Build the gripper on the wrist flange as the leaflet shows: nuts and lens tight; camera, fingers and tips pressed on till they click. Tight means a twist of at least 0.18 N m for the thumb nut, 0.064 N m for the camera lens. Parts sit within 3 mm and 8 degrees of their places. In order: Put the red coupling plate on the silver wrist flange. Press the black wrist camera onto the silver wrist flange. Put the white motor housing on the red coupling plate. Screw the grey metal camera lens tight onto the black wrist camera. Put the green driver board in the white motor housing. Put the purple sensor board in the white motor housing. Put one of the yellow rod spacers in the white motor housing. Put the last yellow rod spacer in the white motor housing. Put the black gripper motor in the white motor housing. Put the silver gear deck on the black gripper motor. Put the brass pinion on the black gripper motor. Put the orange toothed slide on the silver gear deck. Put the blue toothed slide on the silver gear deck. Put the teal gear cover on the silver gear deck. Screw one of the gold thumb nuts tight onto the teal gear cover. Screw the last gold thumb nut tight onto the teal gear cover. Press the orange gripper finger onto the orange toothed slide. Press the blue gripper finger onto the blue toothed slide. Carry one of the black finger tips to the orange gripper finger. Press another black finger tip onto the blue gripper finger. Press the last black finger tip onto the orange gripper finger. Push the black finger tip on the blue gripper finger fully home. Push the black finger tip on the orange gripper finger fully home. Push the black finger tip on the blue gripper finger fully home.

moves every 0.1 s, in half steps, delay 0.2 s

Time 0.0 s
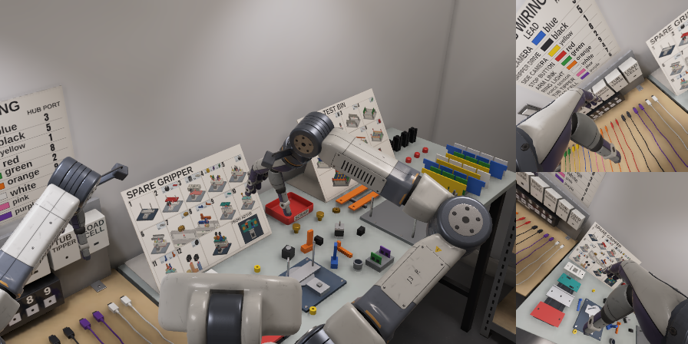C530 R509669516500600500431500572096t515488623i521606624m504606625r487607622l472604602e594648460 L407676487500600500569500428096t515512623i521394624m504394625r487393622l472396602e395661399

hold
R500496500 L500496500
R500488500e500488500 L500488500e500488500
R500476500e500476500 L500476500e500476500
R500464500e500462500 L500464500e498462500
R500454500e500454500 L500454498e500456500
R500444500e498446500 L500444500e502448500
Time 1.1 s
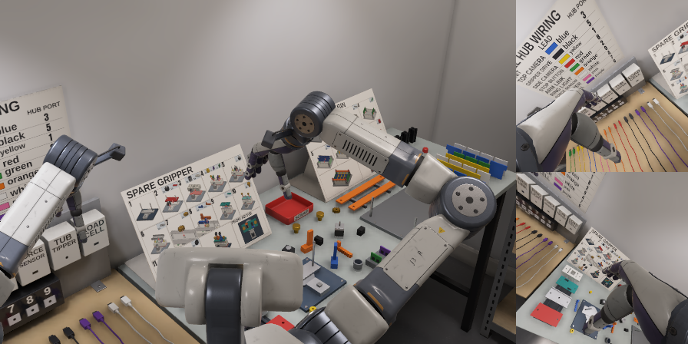C530 R509657516500600500431500572096t515488623i521606624m504606625r487607622l472604602e593636460 L407664487500600500569500428096t515512623i521394624m504394625r487393622l472396602e395650399

R500454500e500456500 L500456500e500454500
R500456500e500456500 L500458500e500456500
R500460500e502458500 L500458500e498458500
R500456500e502454500 L500454500e500454500
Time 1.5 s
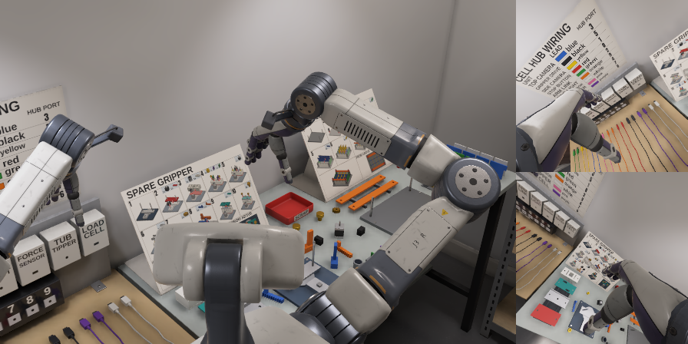C530 R509648516500600500431500572096t515488623i521606624m504606625r487607622l472604602e593627460 L407655487500600500569500428096t515512623i521394624m504394625r487393622l472396602e396640399

R500452500e500452500 L500452500e500452500
R500452500e500452500 L500452500e500452500
R500454500e500454500 L500454500e500454500
R500456500e500454500 L500454500e500454500
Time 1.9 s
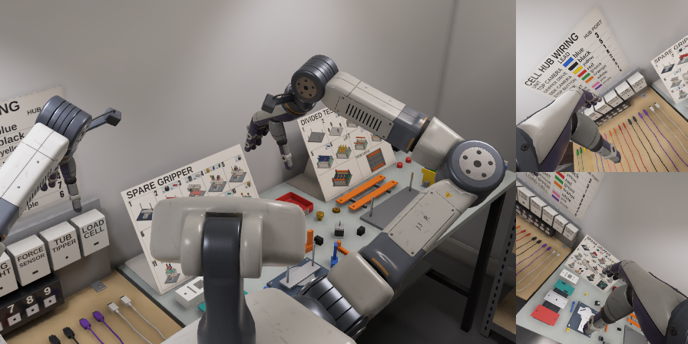C530 R509639516500600500431500572096t515488623i521606624m504606625r487607622l472604602e593619460 L407646487500600500569500428096t515512623i521394624m504394625r487393622l472396602e395632399

R500454500e500454500 L500454500e500454500
R500454500e500454500 L500456500e500454500
R500456500e500456500 L500456500e500456500
R500458500e500458500 L500458500e500458500
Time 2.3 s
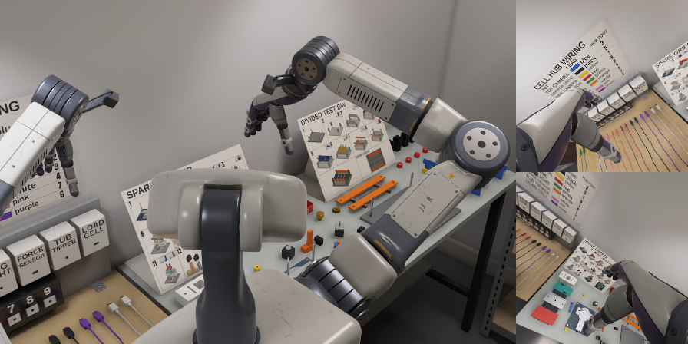C530 R509630516500600500431500572096t515488623i521606624m504606625r487607622l472604602e593610460 L407637487500600500569500428096t515512623i521394624m504394625r487393622l472396602e395623399

R500460500e502460500 L500460500e498460500
R500468500e504464502 L500470500e494464500
R500482500e504476502 L500482500e496476500
R500494500
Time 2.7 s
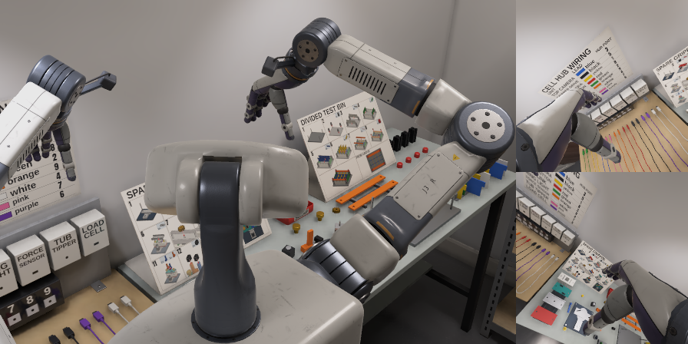C530 R509622516500600500431500572096t515488623i521606624m504606625r487607622l472604602e593602460 L407629487500600500569500428096t515512623i521394624m504394625r487393622l472396602e395615399

hold
hold
hold
hold
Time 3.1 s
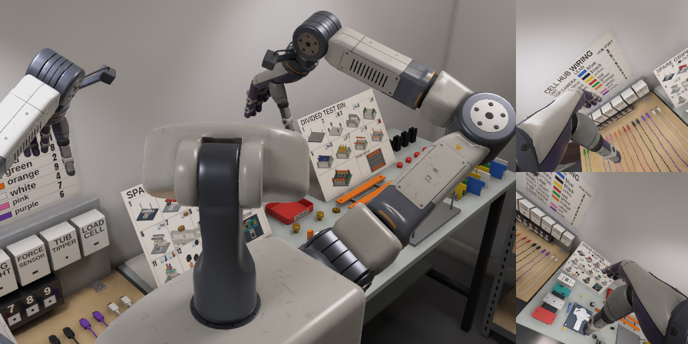C530 R509620516500600500431500572096t515488623i521606624m504606625r487607622l472604602e594599460 L407627487500600500569500428096t515512623i521394624m504394625r487393622l472396602e395612399

L500498500
B500497500
B500491500
B500483500
B500475500
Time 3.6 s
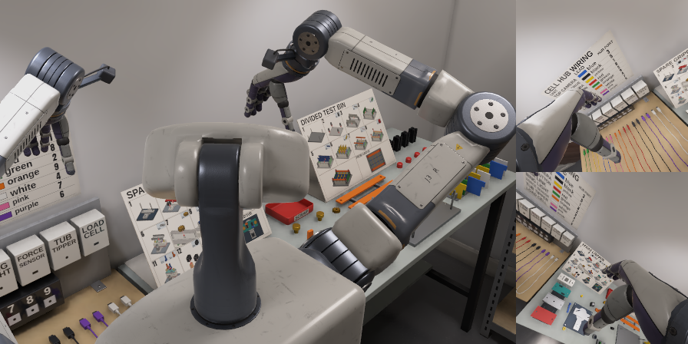C530 R509620516500600500431500572096t515488623i521606624m504606625r487607622l472604602e594599461 L407627488500600500569500428096t515512623i521394624m504394625r487393622l472396602e395612399

B500468500
B500462500
B500455500
B500449500
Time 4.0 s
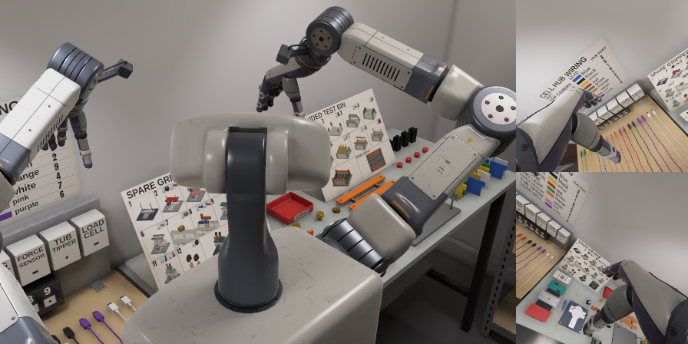C530 R517620524500600500431500572096t515488623i521606624m504606625r487607622l472604602e601599467 L415627495500600500569500428096t515512623i521394624m504394625r487393622l472396602e402612405

B500444500
B500439500
B500435500
B500431500
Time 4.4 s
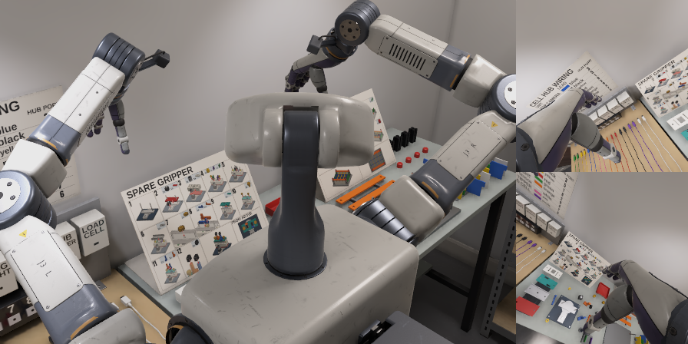C530 R532620539500600500431500572096t515488623i521606624m504606625r487607622l472604602e615599481 L430627510500600500569500428096t515512623i521394624m504394625r487393622l472396602e417612419

B500428500
B500426500
B500424500
B500424500
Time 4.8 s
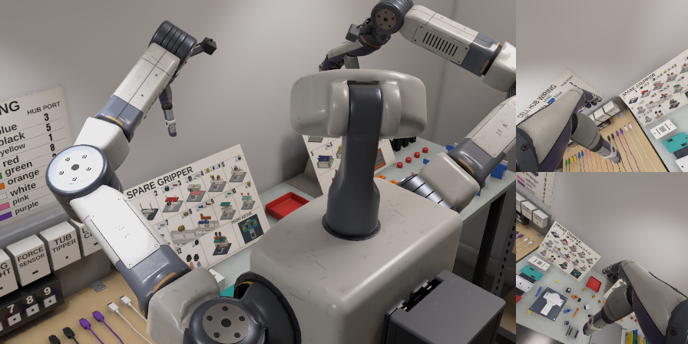C530 R553620559500600500431500572096t515488623i521606624m504606625r487607622l472604602e635599500 L451627530500600500569500428096t515512623i521394624m504394625r487393622l472396602e437612439

B500425500
B500425500
B500425501
B500428501
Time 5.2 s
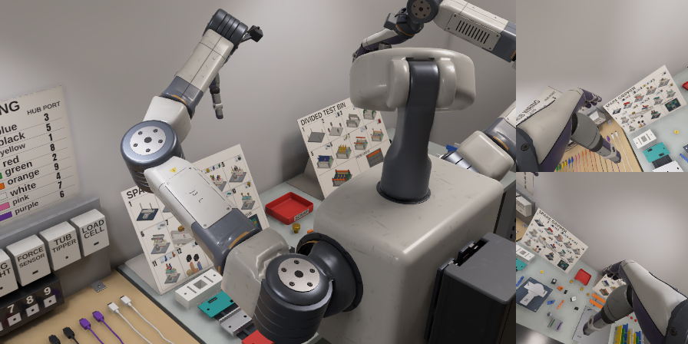C530 R576620581500600500431500572096t515488623i521606624m504606625r487607622l472604602e658599522 L474627552500600500569500428096t515512623i521394624m504394625r487393622l472396602e459612460

B500431500
B500435499
B500439500
B500444500
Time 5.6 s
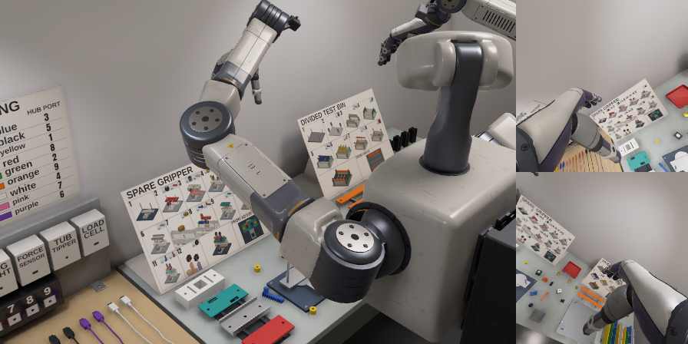C530 R598620602500600500431500572096t515488623i521606624m504606625r487607622l472604602e680599543 L496627573500600500569500428096t515512623i521394624m504394625r487393622l472396602e481612481

B500450500
B500455500
B500461500
B500469500
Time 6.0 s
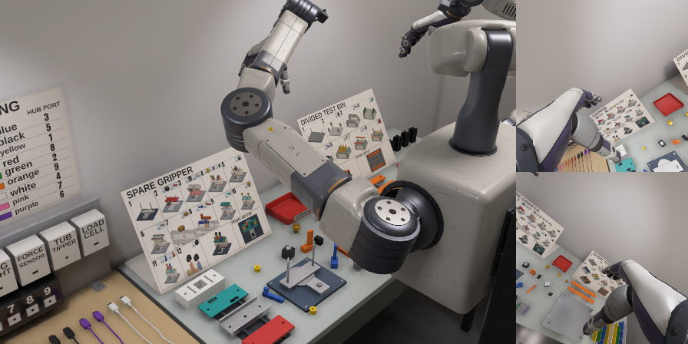C530 R614620617500600500431500572096t515488623i521606624m504606625r487607622l472604602e697599559 L512627588500600500569500428096t515512623i521394624m504394625r487393622l472396602e498612497

B500476500
B500483500
B500490500
hold
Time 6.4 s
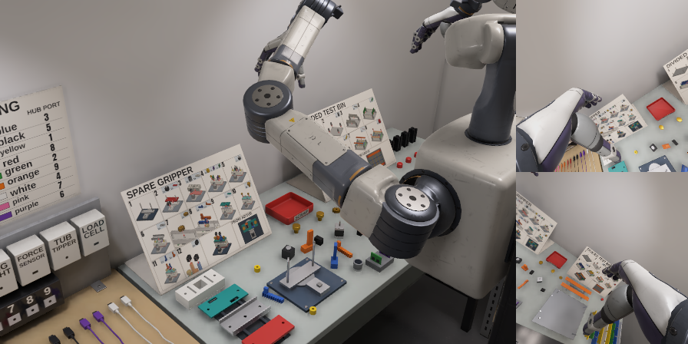C530 R623620626500600500431500572096t515488623i521606624m504606625r487607622l472604602e707599569 L521627597500600500569500428096t515512623i521394624m504394625r487393622l472396602e508612507

hold
hold
hold
hold
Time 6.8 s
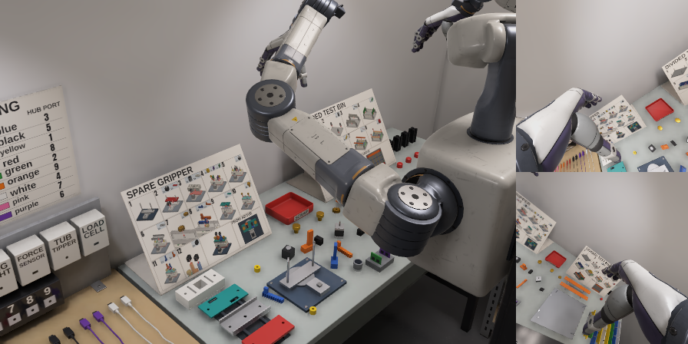C530 R624620626500600500431500572096t515488623i521606624m504606625r487607622l472604602e708599571 L522627597500600500569500428096t515512623i521394624m504394625r487393622l472396602e510612509

hold
hold
Li501500500r500507501l500501501
Li502500500m501500500r500533498l502518507
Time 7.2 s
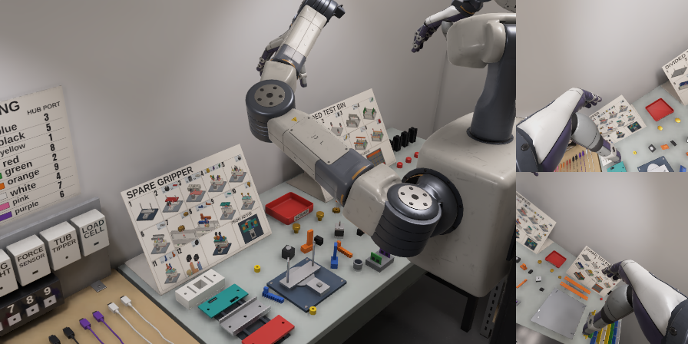C530 R624620627500600500431500572096t515488623i521606624m504606625r487607622l472604602e708599570 L522627598500600500569500428096t515512623i521394624m504394625r487393622l472396602e510612509

Lm502500500r502562474l505549500
Li502500500r502556453l507563474
Lr503532451l505544454
Ll503517458
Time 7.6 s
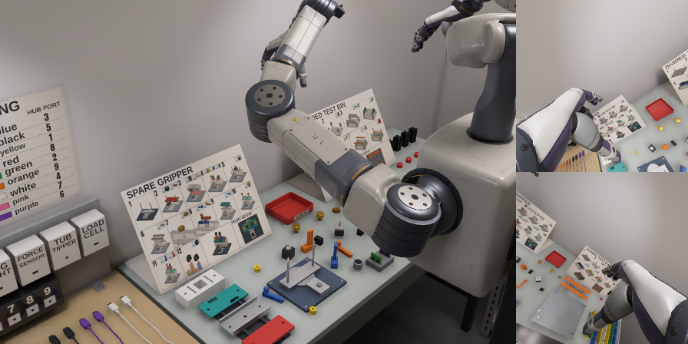C530 R624620626500600500431500572096t515488623i521606624m504606625r487607622l472604602e708599571 L522627597500600500569500428096t515512623i523394624m505394625r487443610l474431608e510612509

Lr500501490
Ll501500497
R498510498500496500500 L498508494500506500500t500490501i500514501m500511500r500499496l501500498
R492530492500488500500 L497526480500520500500t500488501i500515501m500512500
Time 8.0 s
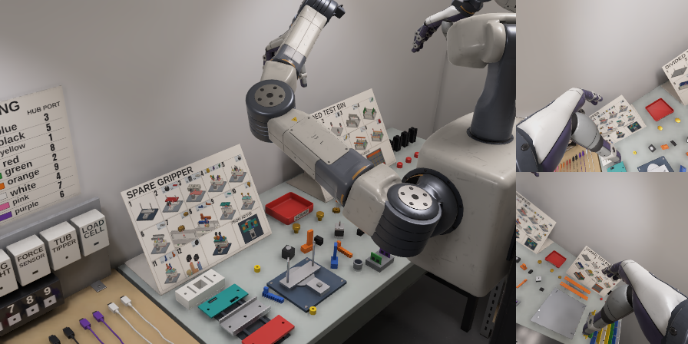C530 R624620626500600500431500572096t515488623i521606624m504606625r487607622l472604602e709599571 L522627597500600500569500428096t515512623i524395624m506394625r490461570l478461561e510612509

R485562483500474500500 L493554458500538500500t500487501i500513500m500512500
R473596473500460500500 L490584434500562500500t500495501i500499500m500501500
R465620465500450500500e513588528 L487606418500578500500t500483501i499507501m500509500r500500498l500499498
R459632459500444500500e507570520 L485618407500586498500t500496500i500503500m500505500r501500500l500499500
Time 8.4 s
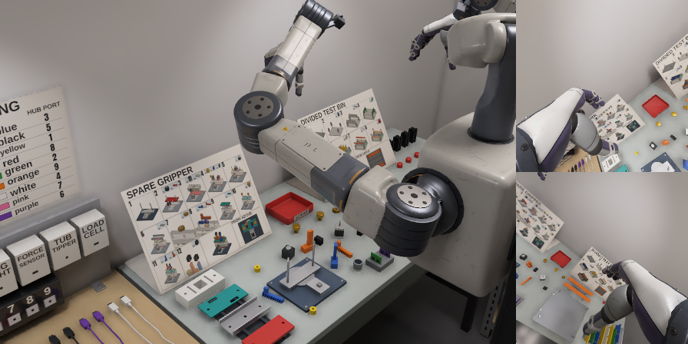C530 R622627625500600500423500564096t515488623i521606624m504606625r487607622l472604602e710604572 L521633592500600500556500417076t515500624i524410625m506406625r490460566l479461560e504616505

R461636459500442500500e502542512 L485622405498588498500t500500499i500503500
R463636459500442500500 L487620404498588498500t500500499i500499500m500503500r500500501l500500501
R465638461500442500500 L489620406500590498500t501482499i499508500m500511499r500500498l500500498
R465638461500442500500 L489622406500590498500t500495500i500502500m500503500r499500500l500501500
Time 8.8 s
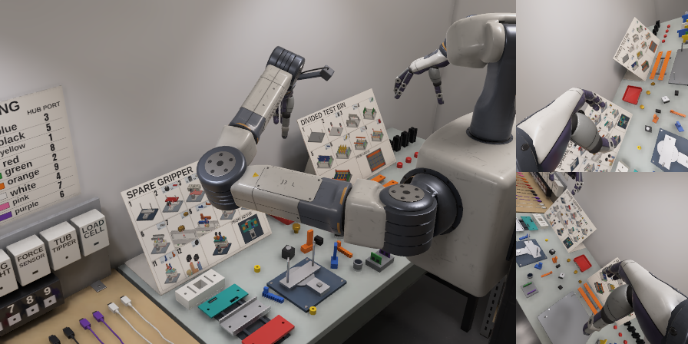C530 R615652617500600500405500532096t515488623i521606624m504606625r487607622l472604602e711618577 L518655575500600500505500400067t515494625i524412626m506411625r491460566l479460560e488636485

R463640461500442500500 L487622408500590498500t500505500i500499499m500497500
R463640461500442500500 L485622407500590500500r500500501e499562418
R463638461500442500500 L485620407500590498500e504552432
R465638461500442500500 L487624406498590498500
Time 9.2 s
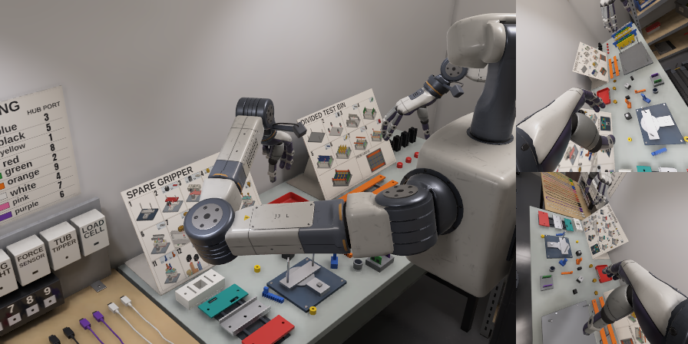C530 R608679610500600500400500495096t515488623i521606624m504606625r487607622l472604602e708626583 L516677558500600500449500414061t515490625i523414625m506414625r490460566l479461560e483653465

R465636461500442500500 L487622408498588498500
R465634463500444500500 L487622408498590500500
R467620465500450500500 L487620408500588500500
R475594473500460500500 L487622406500590500500
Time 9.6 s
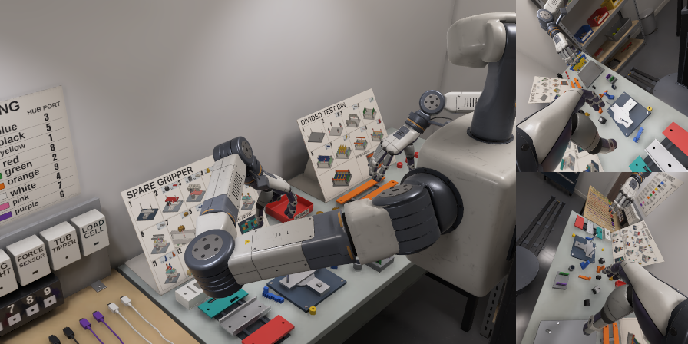C530 R601705602500600500409500458096t515488623i521606624m504606625r487607622l472604602e700643591 L514700540500600500410500456067t515494625i523413625m506412625r490460566l479461560e485663453

R485560481500474500500 L487620406498590498500
R492528492502488500500 L487618406498590500500e510524494
L489618408498588500500e510522494
L487618408500586502500e510522492
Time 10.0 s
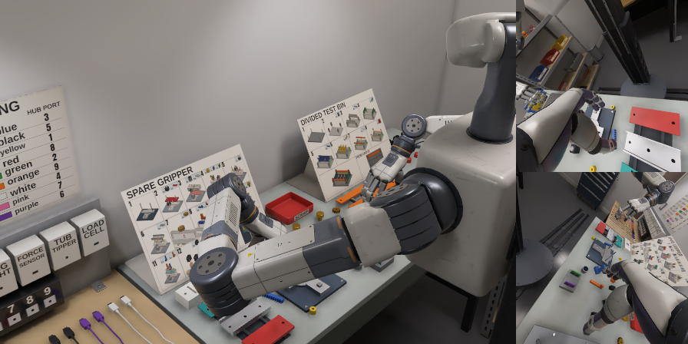C530 R596721597500600499422499437096t515488623i521606624m504606625r487607622l472604602e691659594 L511723522501600500401501513067t515494625i523413625m506412625r490460566l479461560e487670449

R500498500500500500500 L489606418500578500500e510522494
L490582436498562500500
L495554460498542500500
L499528482
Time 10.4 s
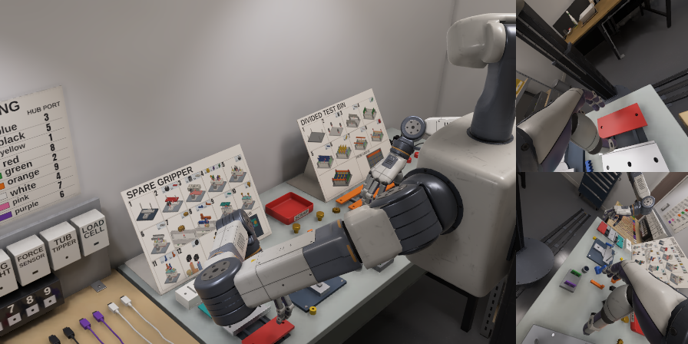C530 R596722597500600500422500437096t515488623i521606624m504606625r487607622l472604602e690660594 L509744505501600500422500562067t515494625i523413625m506412625r490460566l479461560e489674448

L500512494
hold
hold
hold
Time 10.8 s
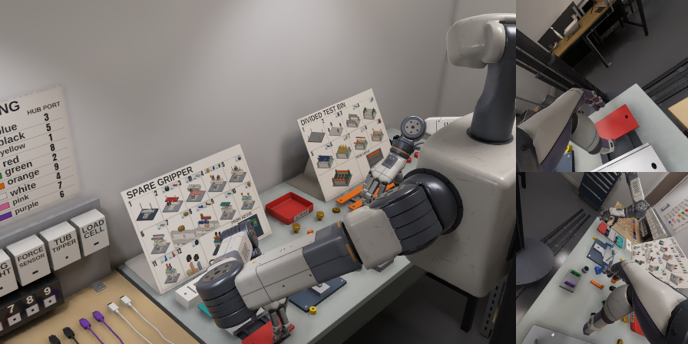C530 R596721597500600500422500437096t515488623i521606624m504606625r487607622l472604602e690660594 L508750502500600499431501572067t515494625i523413625m506412625r490460566l479461560e490676448

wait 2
L498512502
L498524502502502500500
L498536502
L500536502
L500528502
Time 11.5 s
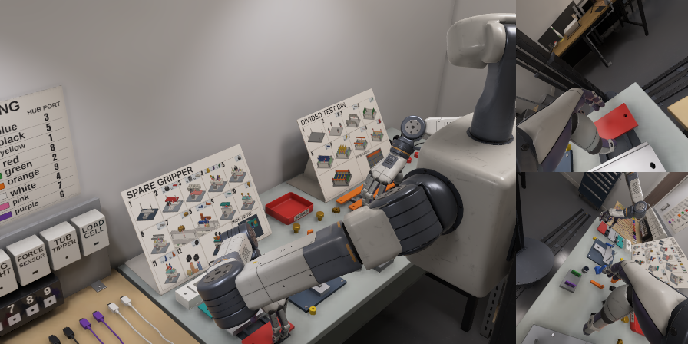C530 R596721597500600500422500437096t515488623i521606624m504606625r487607622l472604602e690660594 L508752502500600499431501572067t515494625i523413625m506412625r490460566l479461560e490677448

L500518500
hold
hold
L500500500
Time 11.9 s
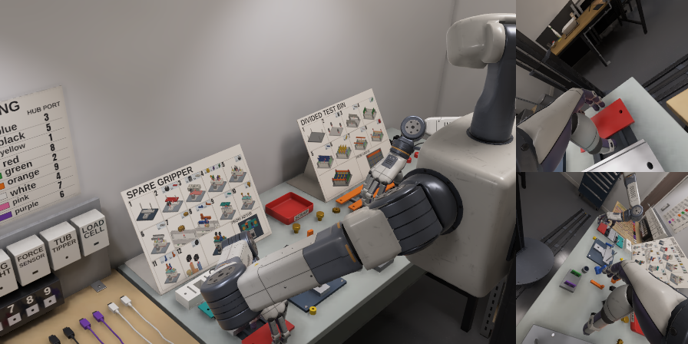C530 R596721597500600500422500437096t515488623i521606624m504606625r487607622l472604602e690660594 L508757502500600500431500573067t515494625i523413625m506412625r490460566l479461560e492679449

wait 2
Lt500495500i500506500m500505500
hold
Li500506500m500505500
Lt500496500i500505500m500505500
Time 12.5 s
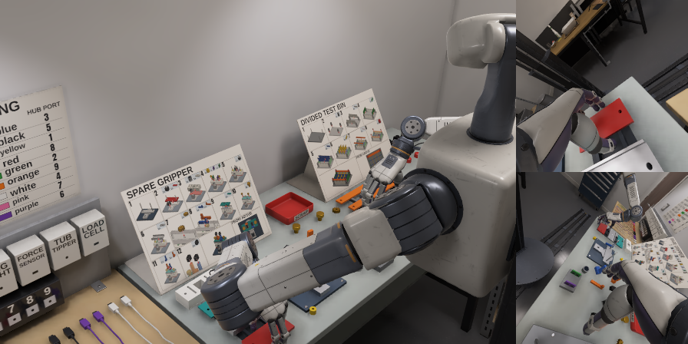C530 R596721597500600500422500437096t515488623i521606624m504606625r487607622l472604602e690660594 L508758502500600500431500573062t515492625i523415625m506414625r490460566l479461560e492679449

Lt500496500i500505500m500505500
Lt500496500i500505500m500505500
Lt500501500i501500500m501500500
Lt500495499i500502500m500502499l500499499
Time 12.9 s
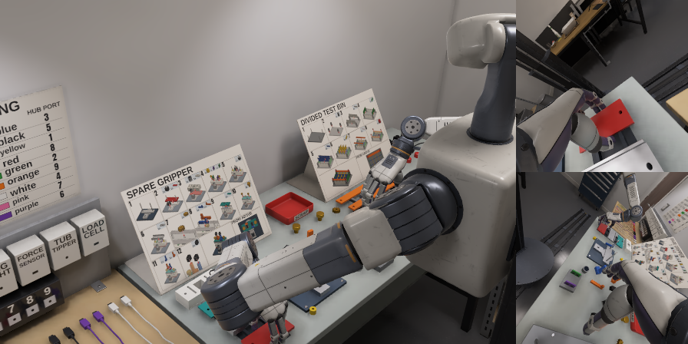C530 R596721597500600500422500437096t515488623i521606624m504606625r487607622l472604602e690660594 L508758502500600500431500573053t515489625i523421625m506420625r490460566l479461560e492679449

Lt501488499i500504500m500504499r500500497l501500498
Lt501484498i499507499m500506498l501500497
L500492500t501486499m500506499r500500497l501499497
L500478500t501485498i499509499m500508499r500500497l501500497
L502462506500490500500r500500497l501500498
L508454514500476500500r500500497l500500498
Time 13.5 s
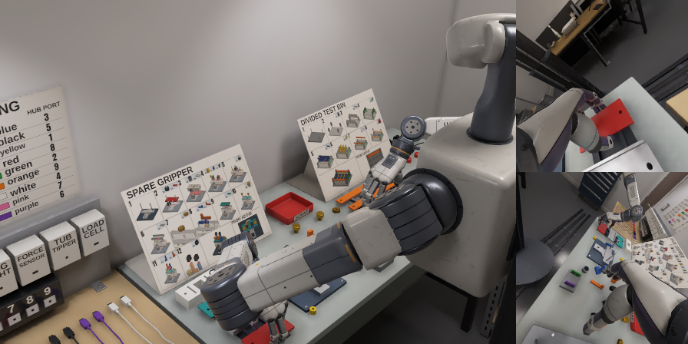C530 R596721597500600500422500437096t515488623i521606624m504606625r487607622l472604602e690660594 L508757502500600500431500573052t515487624i524421625m506421625r490460563l479460556e492679449

L513456530500456500500r500500497l500500498
L521460543500434500500
L524464553500418500500r500499498l500499498
L526466557500412500500e501498476
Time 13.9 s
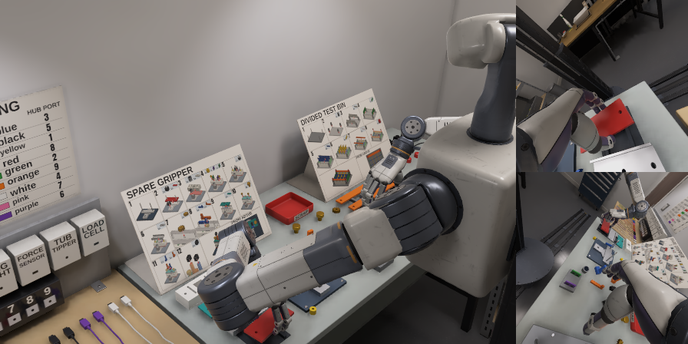C530 R596721597500600500422500437096t515488623i521606624m504606625r487607622l472604602e690660594 L509749506500600500419500558051t516487624i524421625m506421625r491460559l479461554e491677448

L524466557502412498500e501498474
L526466559502410498500r499499499l500499499e501496470
L526466557502410500500
L528466559502408500500
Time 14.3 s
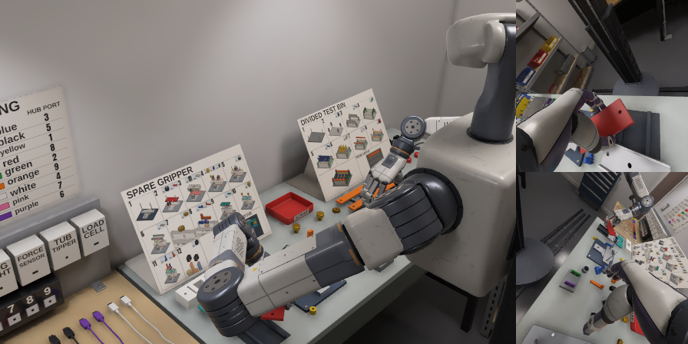C530 R596721597500600500422500437096t515488623i521606624m504606625r487607622l472604602e690660594 L514742517500600500400500505051t516487624i524421625m506421625r491459558l479459552e491677444

L526466559502408500500r500499499l500499499
L526466559502410500500
L526466559502410500500
L528466559502410500500
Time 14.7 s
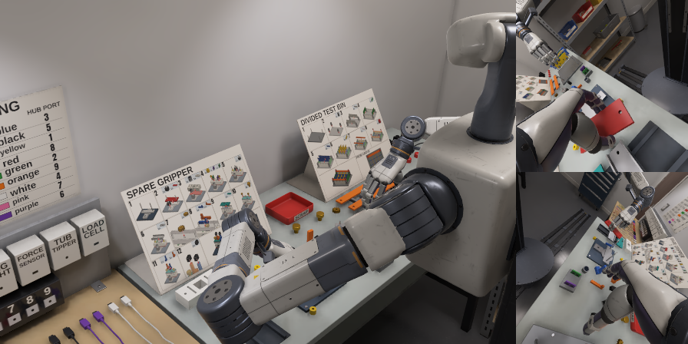C530 R596721597500600500422500437096t515488623i521606624m504606625r487607622l472604602e690660594 L519736527500600500415500448051t516487624i524421625m506421625r490458557l478458551e491677438

L528470559502410500500
L528478559502410500500
L528488561502410500500
L526496561502408500500
